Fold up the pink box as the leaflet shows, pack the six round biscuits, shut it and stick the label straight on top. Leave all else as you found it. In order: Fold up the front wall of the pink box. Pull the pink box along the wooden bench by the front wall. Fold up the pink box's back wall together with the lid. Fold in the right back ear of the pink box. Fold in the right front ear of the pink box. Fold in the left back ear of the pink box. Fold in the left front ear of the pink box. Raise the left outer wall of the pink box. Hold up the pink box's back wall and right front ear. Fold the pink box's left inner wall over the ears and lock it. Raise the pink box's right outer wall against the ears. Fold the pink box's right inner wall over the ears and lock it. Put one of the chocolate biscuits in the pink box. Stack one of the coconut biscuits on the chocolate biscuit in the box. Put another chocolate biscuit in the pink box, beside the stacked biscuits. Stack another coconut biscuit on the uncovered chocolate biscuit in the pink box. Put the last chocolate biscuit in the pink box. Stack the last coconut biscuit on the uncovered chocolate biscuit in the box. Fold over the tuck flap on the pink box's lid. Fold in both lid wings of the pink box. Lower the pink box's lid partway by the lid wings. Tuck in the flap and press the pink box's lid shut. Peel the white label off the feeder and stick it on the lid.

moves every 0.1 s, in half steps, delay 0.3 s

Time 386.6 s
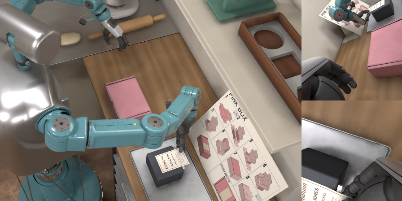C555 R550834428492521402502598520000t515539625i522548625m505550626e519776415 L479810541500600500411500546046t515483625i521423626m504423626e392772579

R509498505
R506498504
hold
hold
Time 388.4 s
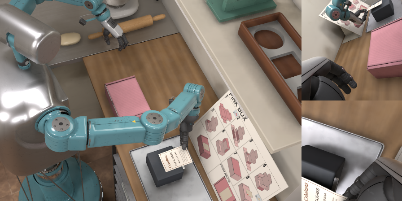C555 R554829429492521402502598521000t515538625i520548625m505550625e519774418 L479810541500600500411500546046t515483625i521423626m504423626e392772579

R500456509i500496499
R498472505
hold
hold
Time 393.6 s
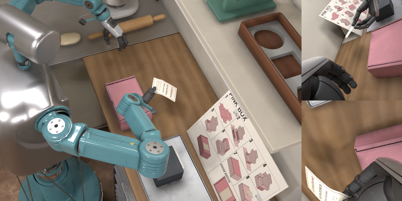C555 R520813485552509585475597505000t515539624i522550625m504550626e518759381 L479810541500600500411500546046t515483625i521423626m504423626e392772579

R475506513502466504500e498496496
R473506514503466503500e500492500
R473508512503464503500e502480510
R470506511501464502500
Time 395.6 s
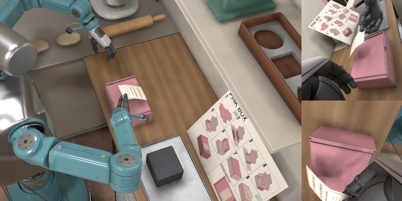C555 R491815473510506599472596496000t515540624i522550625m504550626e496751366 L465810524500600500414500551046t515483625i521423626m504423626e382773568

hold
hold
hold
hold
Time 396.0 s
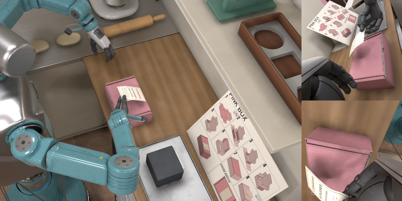C555 R492815473510507599472596496000t515540624i522550625m504550626e496751366 L466810525500600500414500551046t515483625i521423626m504423626e382773568

hold
hold
L526498480500508500500t500497500i500504500m500504500
L555498460500516500500i500503499m500502499
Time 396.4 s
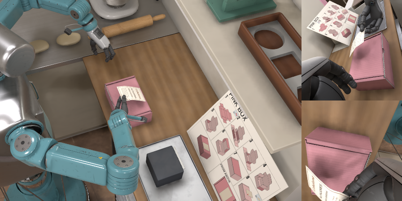C555 R491815473510507599472596496000t515540624i522550625m504550626e496751366 L466810525500600500414500551046t515483625i521423626m504423626e382773568

L570500450500518500500t501492499i500505499m500503499
L568502450500518500500t500499500i500501500m500501500
Rt501513495 L562502448500520500500t500496499i500503500m500502500
L562504446501520497500t500502500i500500501
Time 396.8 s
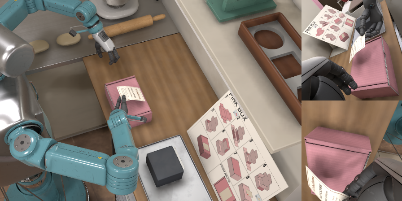C555 R491815473510507599472596496000t515540624i522550625m504550626e496752366 L475810519500600500419500559039t515480624i521426625m504425625e393774564

R500506500503498501500 L563508444501520497500t500501500m500501500
R500514500504498500500 L560512443500522500500i500499500
R500518500504498500500 L557516442500524500500e567500444
R501518497504498500500 L556518443499524498500
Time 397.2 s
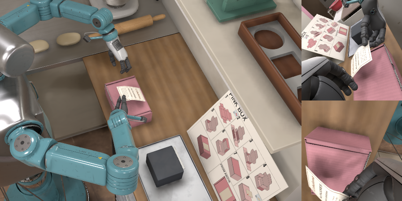C555 R491816473509506599472596497000t515540624i522550625m504550626e496752366 L488811508500600500428500570037t515479624i521427626m504427625e409775555

R500516500504496500500 L554524443501526497500
R500516500504496500500 L550530445501530497500
R500516500504496500500 L539542450500534500500
R501516497504498500500 L530546458500534500500
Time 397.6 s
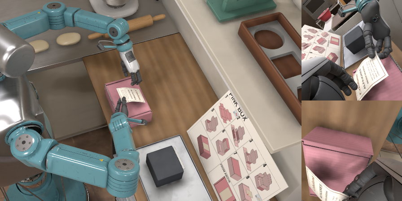C555 R491819473507503600472596499000t515540624i522550625m504550626e496756365 L500815496500600500442500582037t515479624i521427625m504427625e423775542

L515532476499522498500
R500502500 L505512491
L500502500502500499500
hold
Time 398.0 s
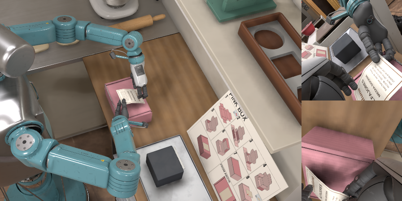C555 R492822473506500600471596502000t515540624i522550625m504550626e496758365 L507823487500600499461500592037t515479624i521427625m504427625e432778528

L500500500
hold
R501500502
hold
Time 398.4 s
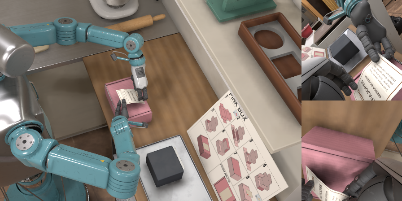C555 R491822473506500600471596502000t515540624i522550625m504550626e496758365 L507823487500600500461500592037t515479624i521427625m504427625e432778528

R503500501
hold
hold
hold
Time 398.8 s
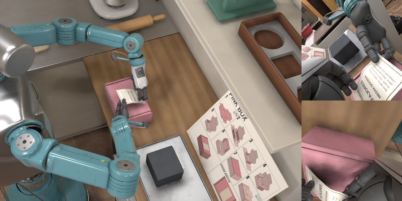C555 R492822473506500600471596502000t515540624i522550625m504550626e496758366 L507823487500600500461500592037t515479624i521427625m504427625e432778528

R500504500 L506506504
R499508498 L511512504
R499510498 L510516502
R500508500 L507516501
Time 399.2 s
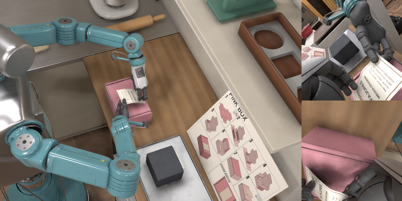C555 R492822473506500600472596502000t515540624i522550625m504550626e496758366 L507824488500600500461500592037t515479624i521427625m504427625e432778527

R500506500 L503516503
R501504502 L501516502
R503504501 L499516498
L498516496
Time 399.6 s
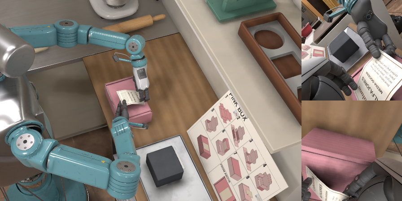C555 R492824473506500600472596502000t515540624i522550625m504550626e496760366 L509827488500600500461500592037t515479624i521427625m504427625e433779525

R502502499 L498514496
L497512499
L498510501
R503500501 L498508501
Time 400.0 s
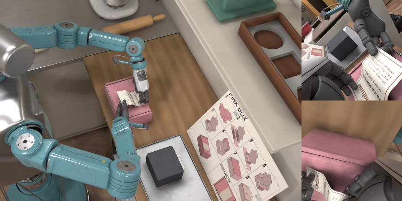C555 R492825473506500600471596501000t515540624i522550626m504550626e496760366 L508830488500600500461500592037t515479624i521427625m504427625e433781525

hold
hold
hold
L498502501
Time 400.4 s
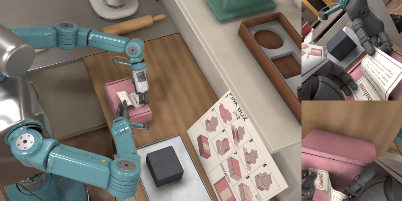C555 R492825473506500600471596501000t515540624i522550626m504550626e497760367 L508831487500600500461500592037t515479624i521428625m504427625e433781525

L498498501
L498492501i499499500
L496486500
hold
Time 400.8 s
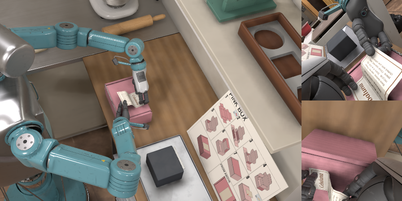C555 R492825474506500600471596501000t515540624i522550626m504550626e497760367 L508831487500600500461500592037t515479624i521427625m504427625e432781525

hold
Li501500500
hold
hold
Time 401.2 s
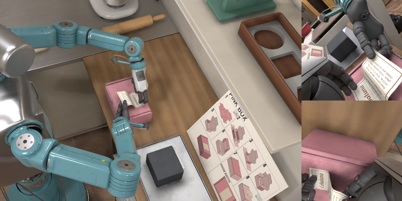C555 R492825473506500600471596501000t515540624i522550626m504550626e497760367 L507829487500600500461500592038t515479624i520427625m504427625e432781526

Rt501496500i500499500m500499500
Rt502497500i500499500m500499500
Rt503498499i500501500m500500499
Rt502498499m500501500
Rt502497499i500501500m500501500
